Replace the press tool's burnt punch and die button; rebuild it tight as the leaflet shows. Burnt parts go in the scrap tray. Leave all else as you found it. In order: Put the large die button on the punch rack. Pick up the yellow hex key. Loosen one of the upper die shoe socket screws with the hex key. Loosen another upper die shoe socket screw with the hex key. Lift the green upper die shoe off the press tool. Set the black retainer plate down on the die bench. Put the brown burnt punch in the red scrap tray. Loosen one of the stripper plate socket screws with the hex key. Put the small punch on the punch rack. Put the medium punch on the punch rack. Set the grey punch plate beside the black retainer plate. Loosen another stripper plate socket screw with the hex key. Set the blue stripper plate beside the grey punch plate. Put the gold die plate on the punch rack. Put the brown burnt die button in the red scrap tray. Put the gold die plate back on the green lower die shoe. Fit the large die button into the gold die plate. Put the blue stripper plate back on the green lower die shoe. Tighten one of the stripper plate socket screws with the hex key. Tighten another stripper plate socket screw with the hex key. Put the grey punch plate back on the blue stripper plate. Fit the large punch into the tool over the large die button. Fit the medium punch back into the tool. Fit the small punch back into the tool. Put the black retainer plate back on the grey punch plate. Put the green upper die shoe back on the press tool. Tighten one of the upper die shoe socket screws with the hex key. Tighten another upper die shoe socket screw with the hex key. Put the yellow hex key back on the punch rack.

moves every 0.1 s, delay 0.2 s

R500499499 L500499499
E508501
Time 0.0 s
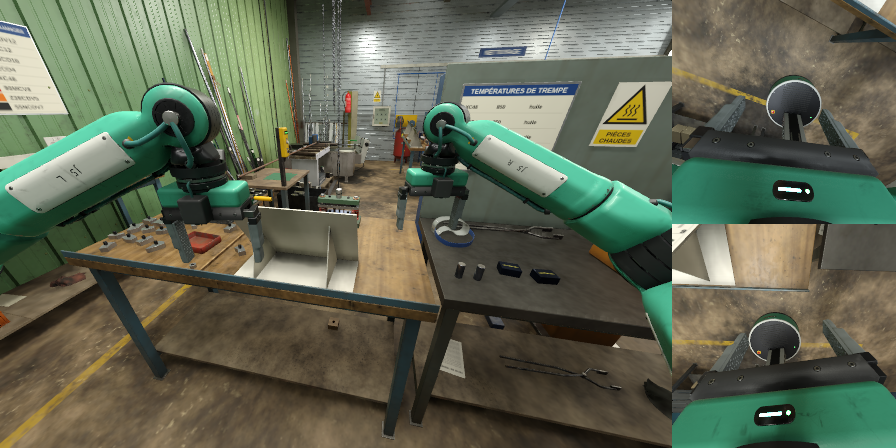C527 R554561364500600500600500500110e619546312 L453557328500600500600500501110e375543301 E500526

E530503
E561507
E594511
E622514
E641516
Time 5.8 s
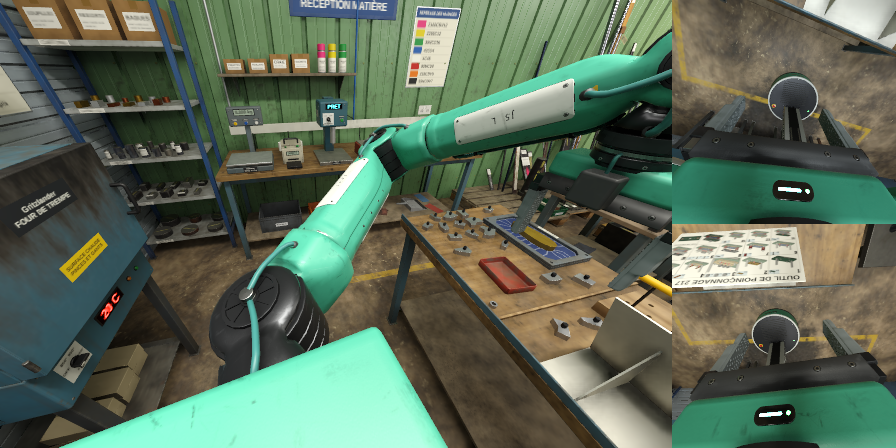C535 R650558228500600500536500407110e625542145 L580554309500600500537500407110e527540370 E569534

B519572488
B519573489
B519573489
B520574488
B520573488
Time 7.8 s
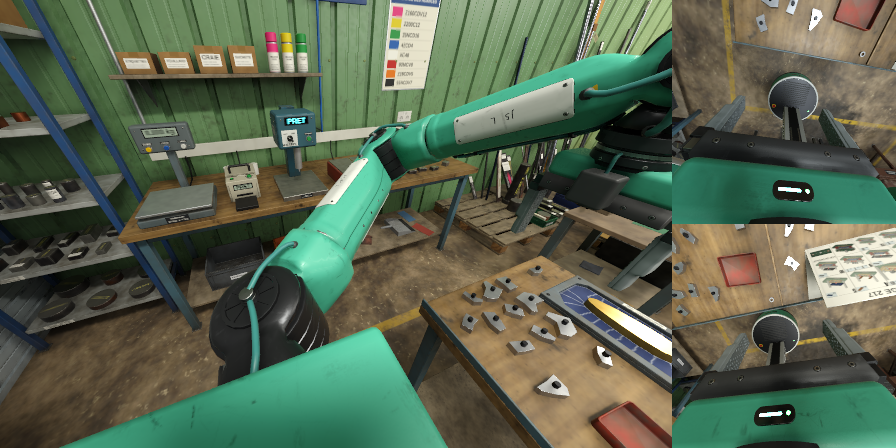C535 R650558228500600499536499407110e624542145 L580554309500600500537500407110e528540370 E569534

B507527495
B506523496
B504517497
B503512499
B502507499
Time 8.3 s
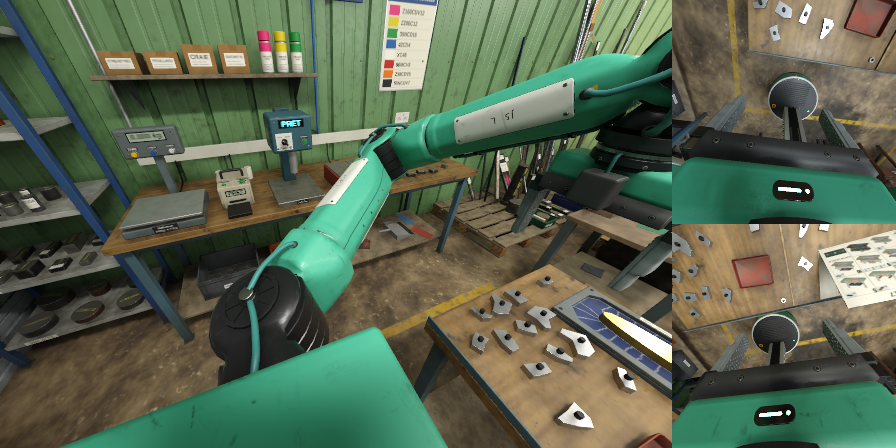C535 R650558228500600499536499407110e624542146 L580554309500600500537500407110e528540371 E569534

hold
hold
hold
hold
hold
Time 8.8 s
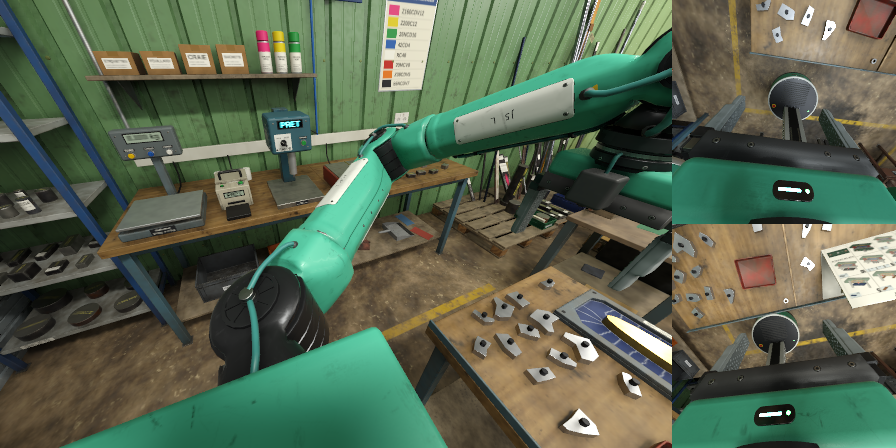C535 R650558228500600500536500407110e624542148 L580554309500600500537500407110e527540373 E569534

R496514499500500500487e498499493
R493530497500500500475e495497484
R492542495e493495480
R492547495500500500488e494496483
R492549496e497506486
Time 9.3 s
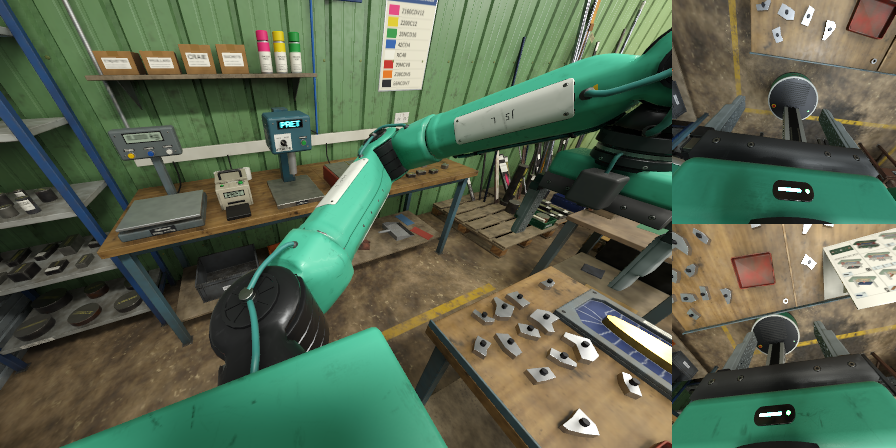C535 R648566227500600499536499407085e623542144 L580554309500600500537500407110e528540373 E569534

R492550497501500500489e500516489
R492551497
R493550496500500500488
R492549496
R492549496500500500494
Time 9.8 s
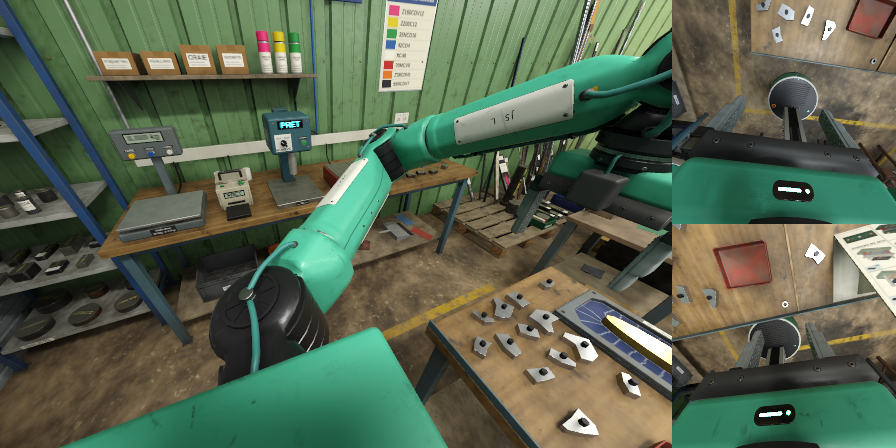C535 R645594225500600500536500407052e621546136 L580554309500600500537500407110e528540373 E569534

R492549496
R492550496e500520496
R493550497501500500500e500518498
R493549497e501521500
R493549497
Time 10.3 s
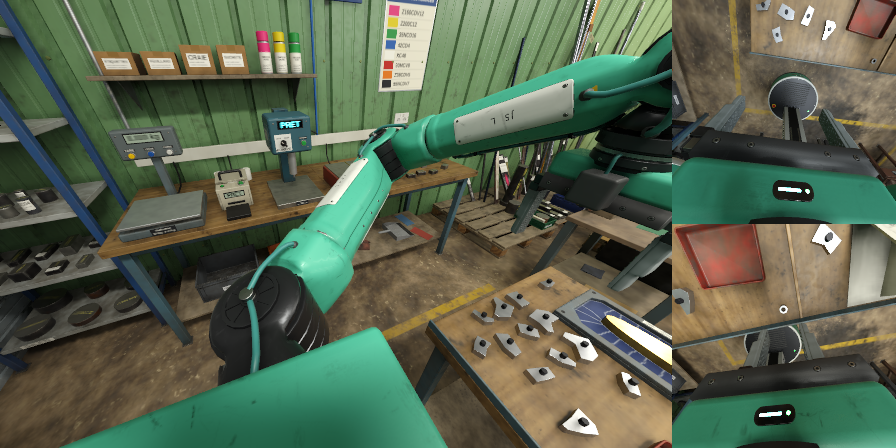C535 R641621223500600499536499407044e621558133 L580554309500600500537500407110e528540373 E569534

R493548496
R494542497
R496532498
R498518500
hold
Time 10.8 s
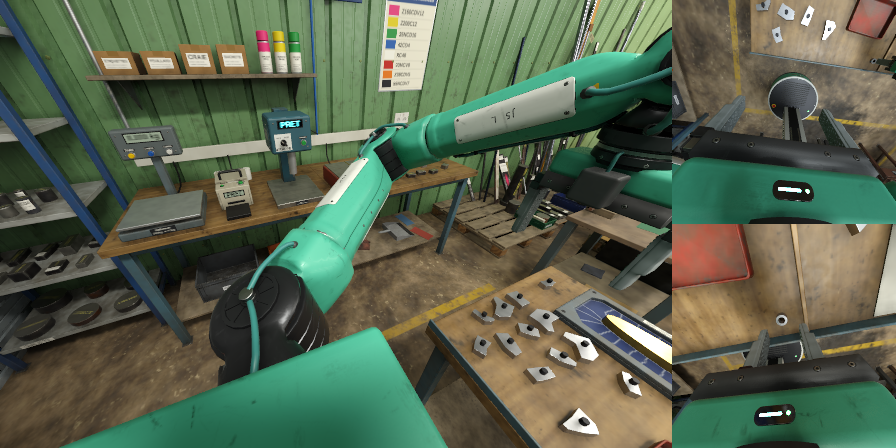C535 R638646222500600500536500407044e621569133 L580554309500600500537500407110e528540373 E569534

R499499500
R499498499500501500500
hold
R499499500500500500500
hold
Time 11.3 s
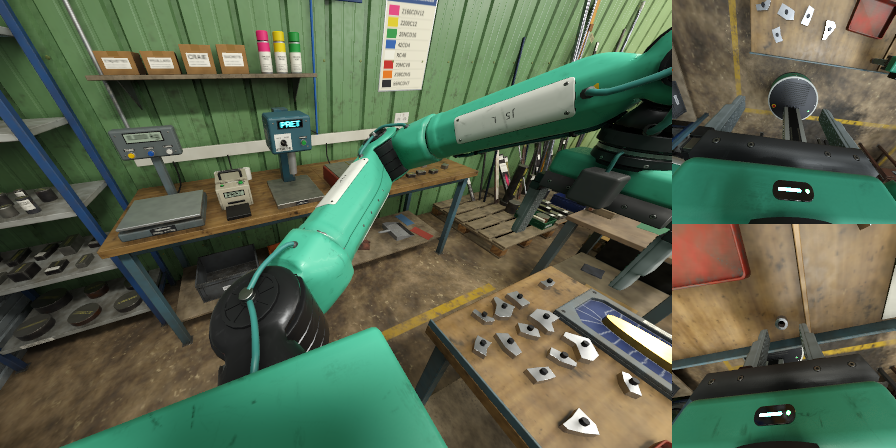C535 R638649222500600500536500407044e621571133 L580554309500600500537500407110e528540373 E569534

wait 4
R499498499
hold
hold
hold
R498508501
R498516503
R499521502
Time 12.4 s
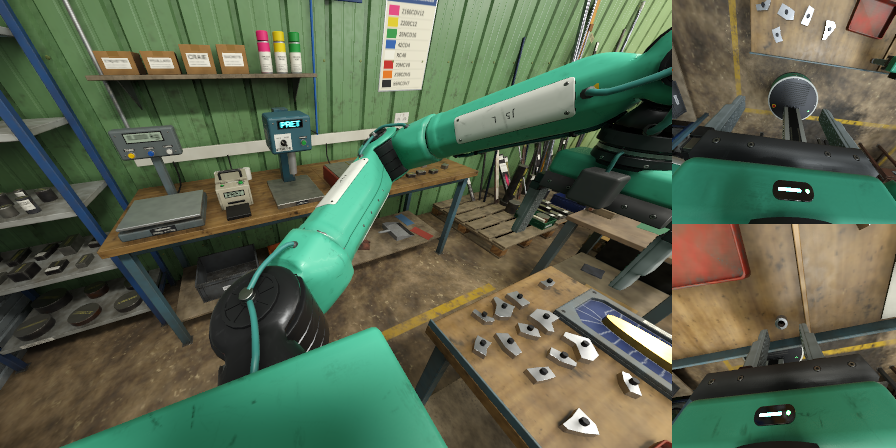C535 R638649222500600500536500407044e621571133 L580554309500600500537500407110e528540373 E569534

R499520501
R499514500
R498507500
R499503500
R499500500
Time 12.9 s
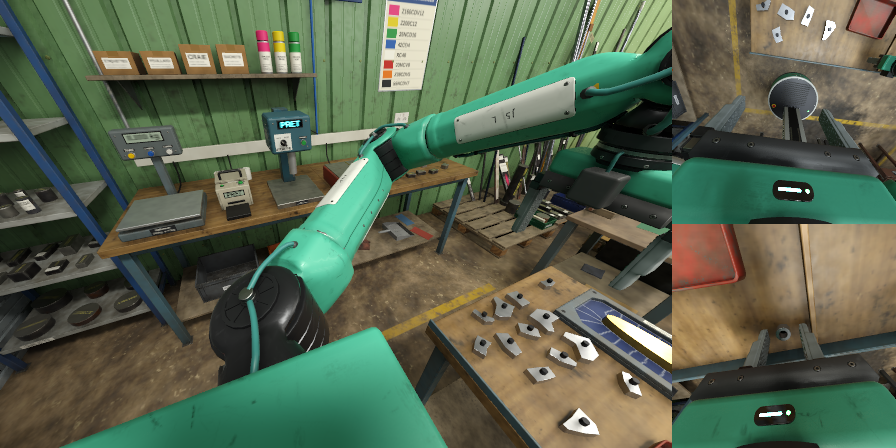C535 R638658222500600500536500407044e621576135 L580554309500600500537500407110e528540373 E569534

hold
R499499499500500500460
R499499499500500500460
R499499500500500500466
hold
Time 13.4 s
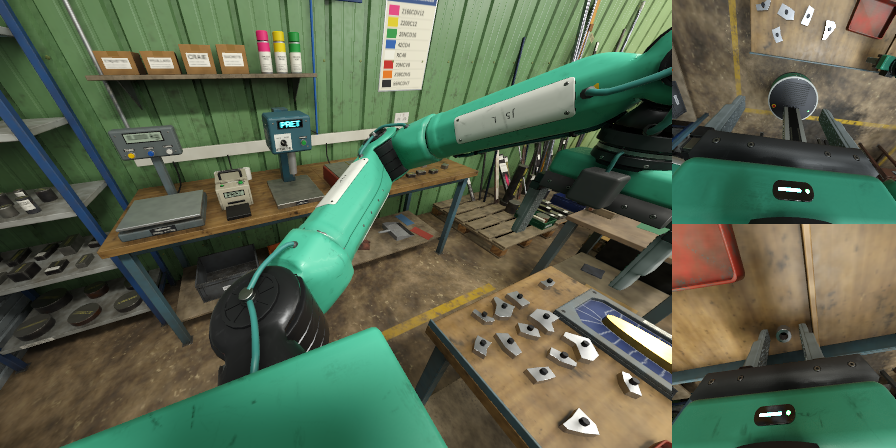C535 R638659222500600500536500407034e621576135 L580554309500600500537500407110e528540373 E569534

hold
R499496499
R499492499
R499483499e501490500
R499477500
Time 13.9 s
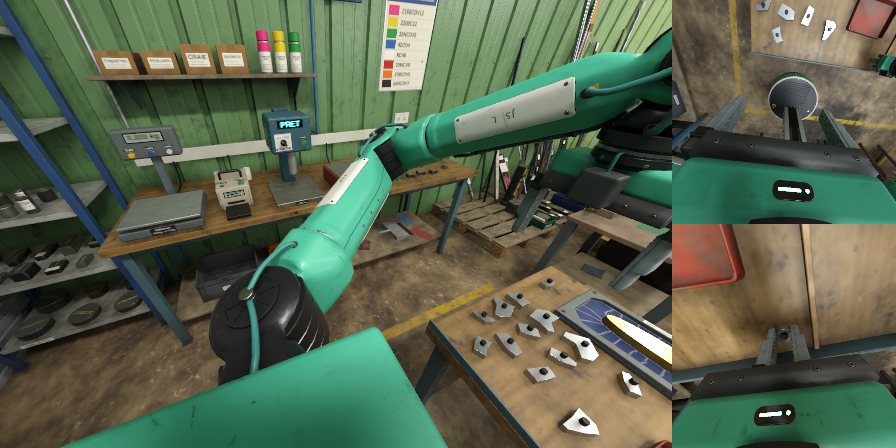C535 R638658222500600500536500407020e621576135 L580554309500600500537500407110e528540373 E569534

R499483500
R499493500
hold
hold
R499479499
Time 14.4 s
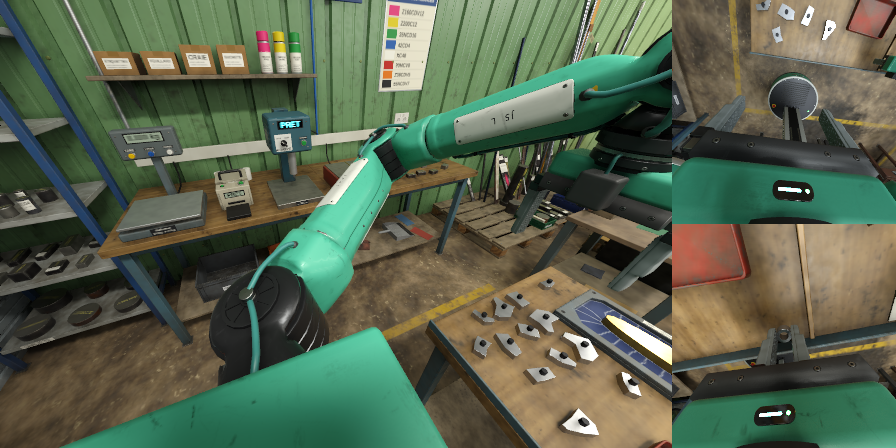C535 R638652222500600500536500407020e622573134 L580554309500600500537500407110e528540373 E569534

R499457499
R499447499
R499449499
R499449500500500500500
R499449500e500477501
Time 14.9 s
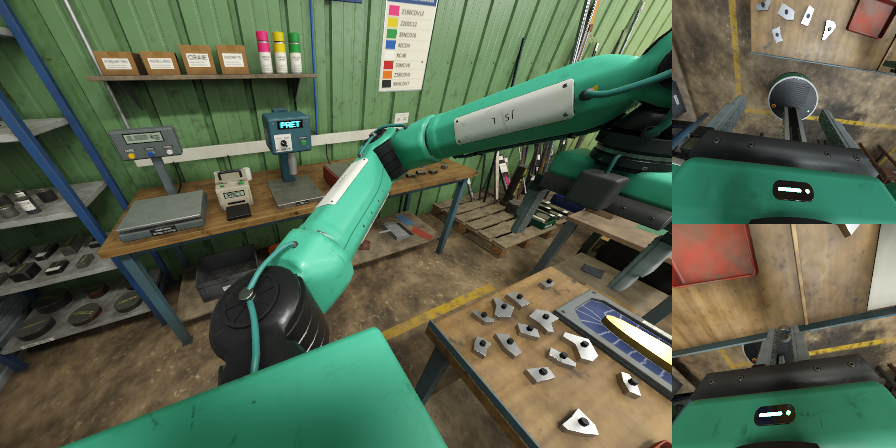C535 R638635222500600500536500407020e621567132 L580554309500600500537500407110e528540373 E569534

R499449500e499475500
R499449499
R499449499
R499451500
R499470500
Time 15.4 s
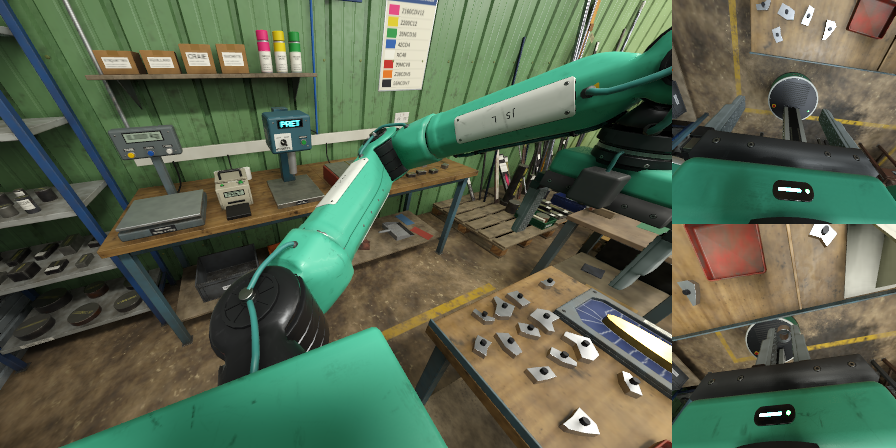C535 R638607222500600500536500407020e620554131 L580553309500600500537500407110e528540373 E569534

hold
hold
hold
hold
hold
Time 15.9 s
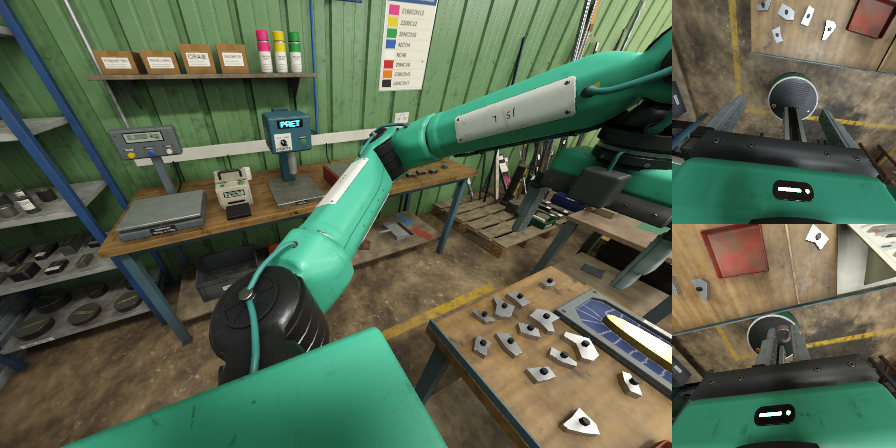C535 R638597222500600500536500407020e620549131 L580554309500600500537500407110e528540373 E569534

B500503500
B502510501
B504521501
B506532502
B508542503
R497498504 B509551504
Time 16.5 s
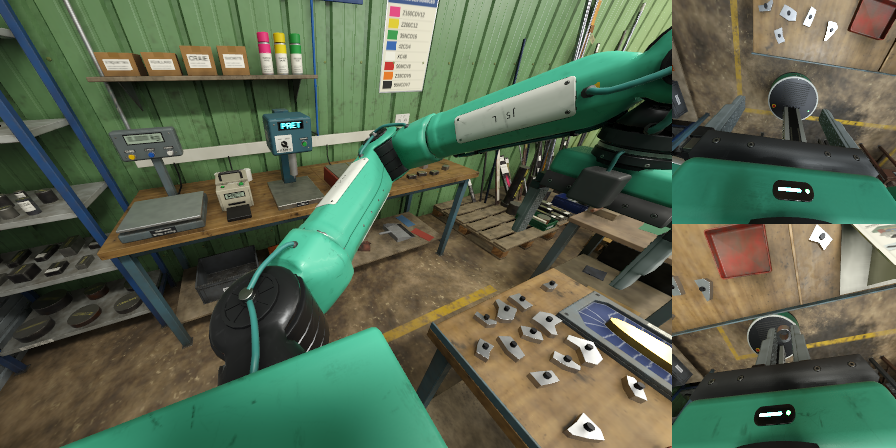C534 R638597223500600501536501407020e620549133 L580553309500600500537500407110e528540375 E569534

B510558503
B511562503
B512565504
B512566505
B512565505
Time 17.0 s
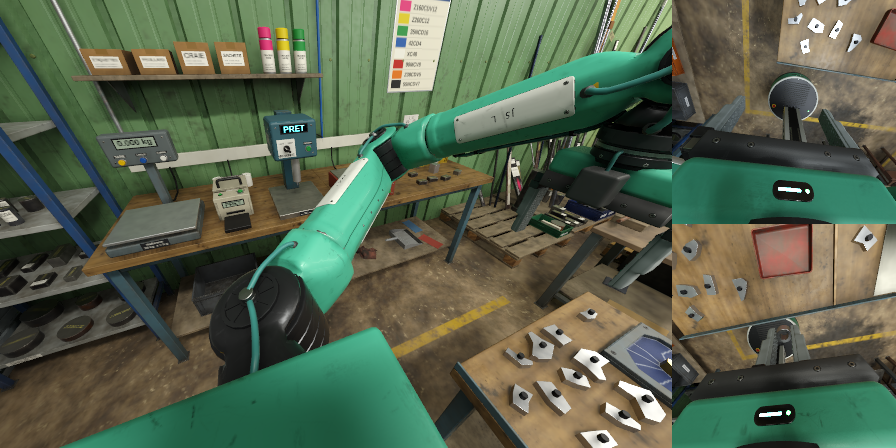C535 R638597222500600500536500407020e620549131 L580554309500600500537500407110e528540373 E569534

B511562504
B510557503
B509550503
B508541503
B506531502
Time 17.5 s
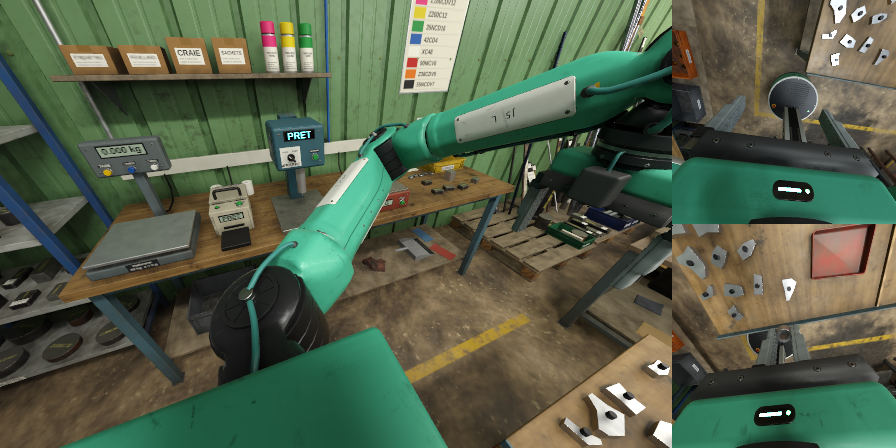C535 R638597222500600500536500407020e620549130 L580554309500600500537500407110e528540372 E569534

B503520502
B501509501
B500504497
B500506491
B500512484
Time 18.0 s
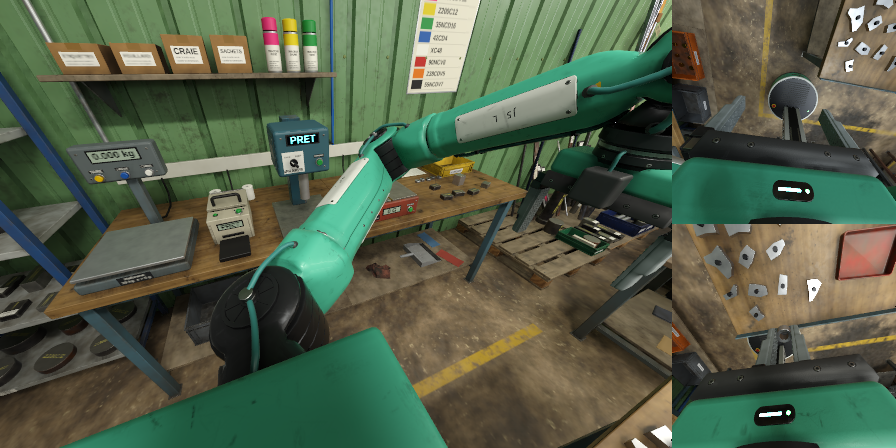C535 R638597222500600500536500407020e620549130 L580554308500600499537499407110e528540371 E569534

B501517477
B501522471
B501527464
B501532457
B501536451
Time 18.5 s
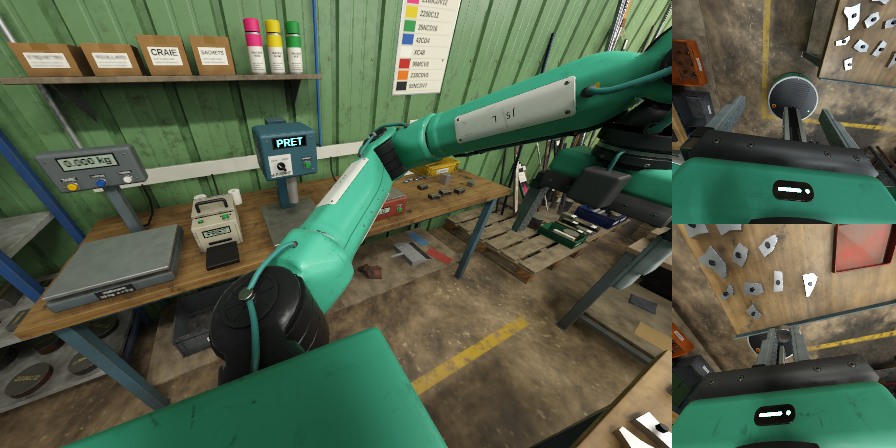C535 R638597222500600500536500407020e620549131 L580554309500600500537500407110e528540373 E569534

B501540446
B502544441
B503549435
B503552431
B503554427
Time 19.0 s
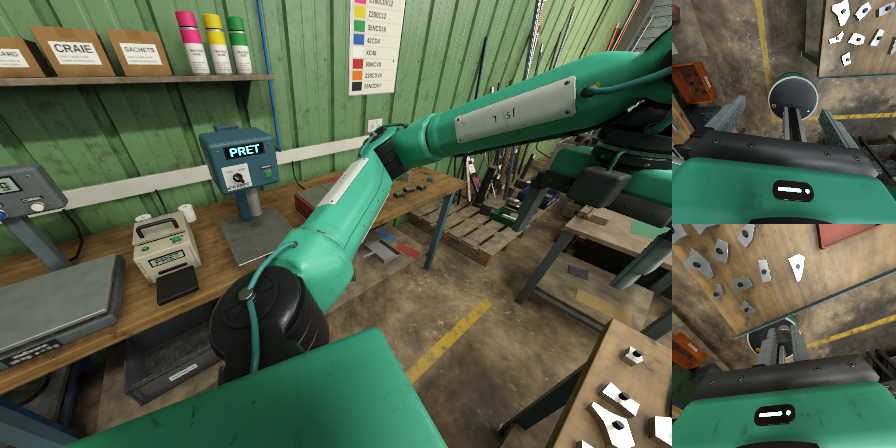C535 R638597223500600500536500407020e620549132 L580553309500600500537500407110e528540373 E569534

B504557424
B504559421
B504561417
B505562416
B505564415
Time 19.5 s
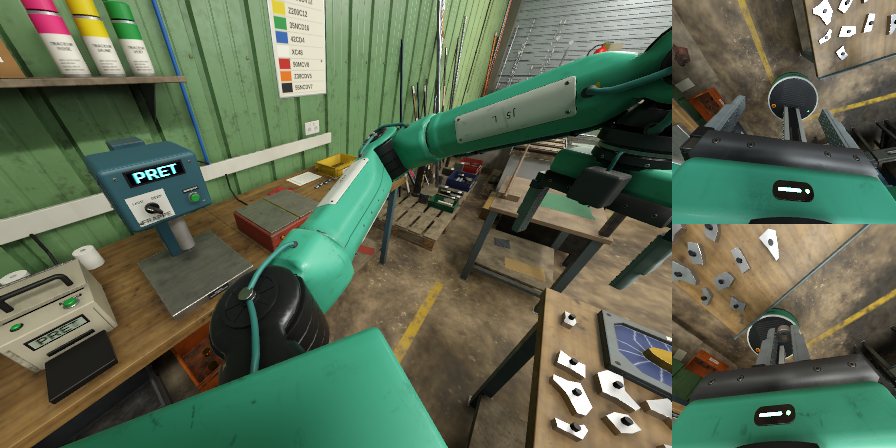C535 R638597222500600500536500407020e620549132 L580554309500600500537500407110e528540373 E569534

B505564415
B505564414
B505564414
B504563415
B504562417
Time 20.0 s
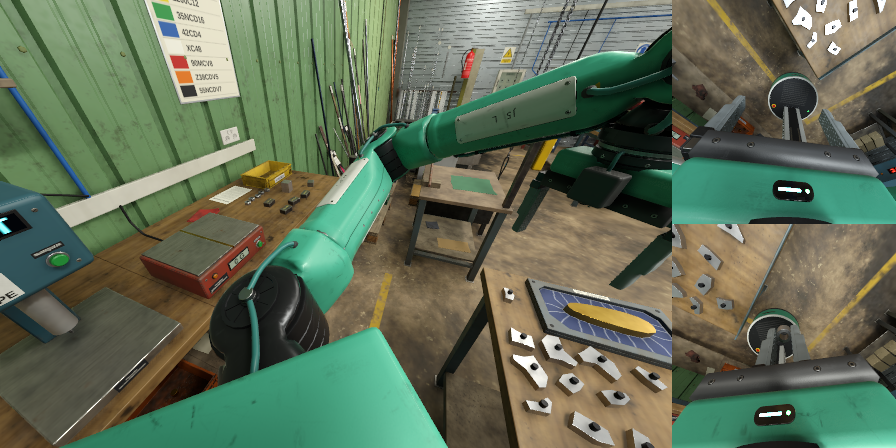C535 R638597222500600500536500407020e620549131 L581554309500600500537500407110e528540373 E569534

B504560420
B504559421
B504556425
B503553429
B503550433
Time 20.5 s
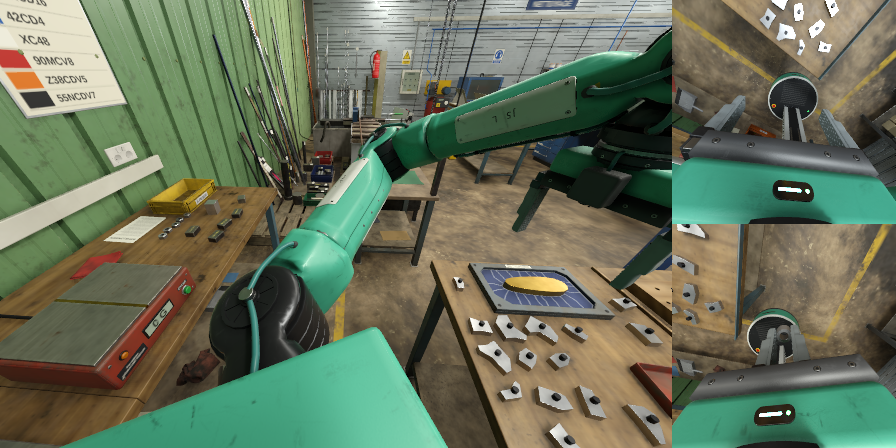C535 R638597222500600500536500407020e620549131 L580554309500600500537500407110e528540373 E569534

B503546438
B502542443
B501538449
B501534455
B501529461
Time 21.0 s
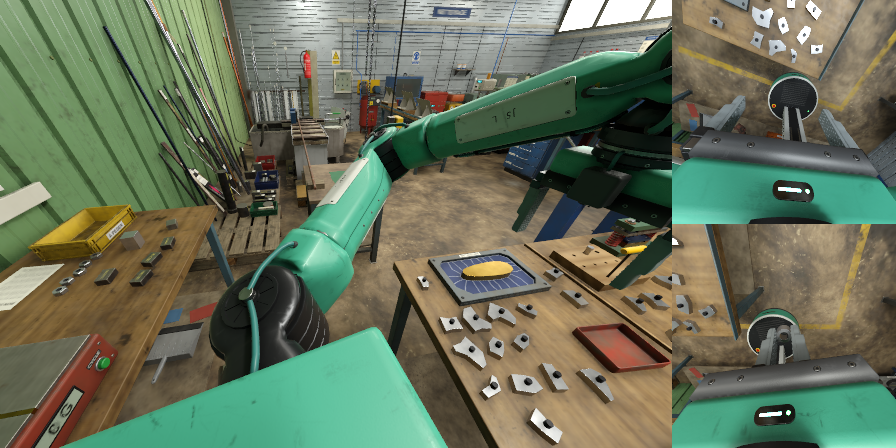C535 R638597222500600500536500407020e620549131 L580554309500600500537500407110e528540372 E569534

B501524467
B501519474
B500515481
B500510488
B500504494
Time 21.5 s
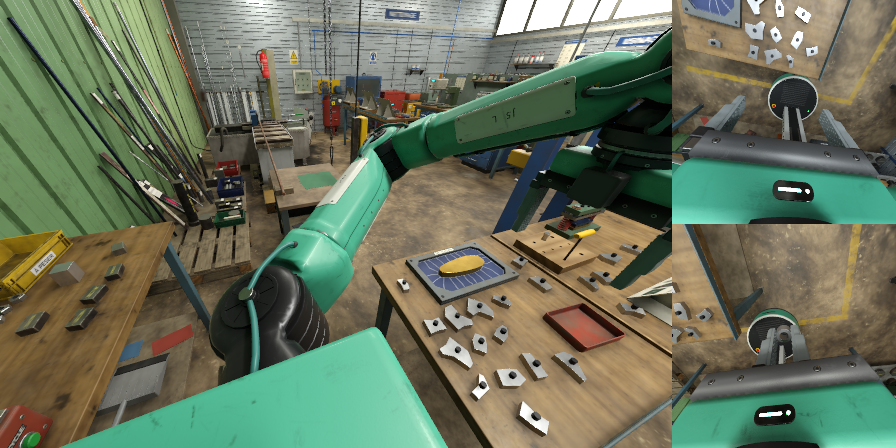C535 R638597222500600500536500407020e620549131 L580554309500600500537500407110e528540372 E569534

B500503498
B500508500
B500516501
B500524501
B500531500
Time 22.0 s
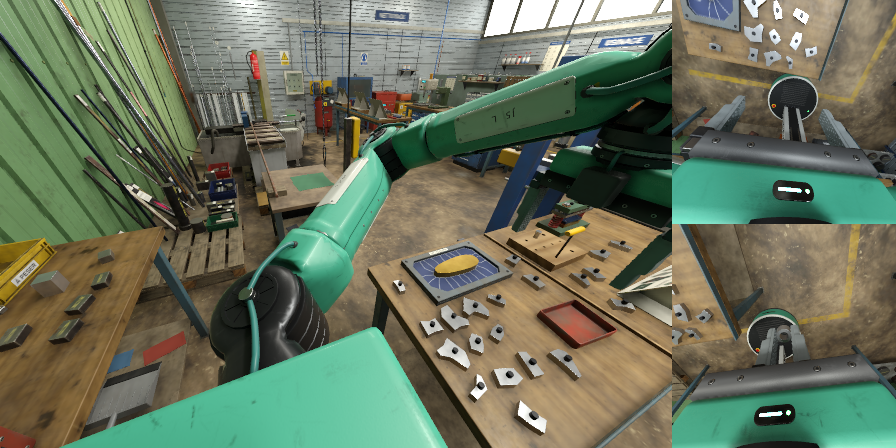C534 R638597223500600501536501407020e619549132 L580553309500600500537500407110e527540374 E569534

B500536500
B500542500
B500548500
B500554500
B499558500
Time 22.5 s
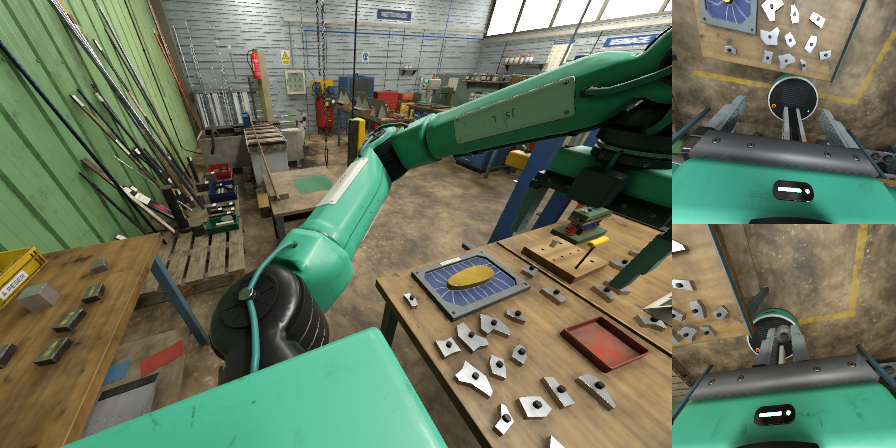C535 R638597222500600500536500407020e620549132 L580554309500600500537500407110e528540373 E569534

B499562500
B500566500
B500569500
B500572500
B500573501
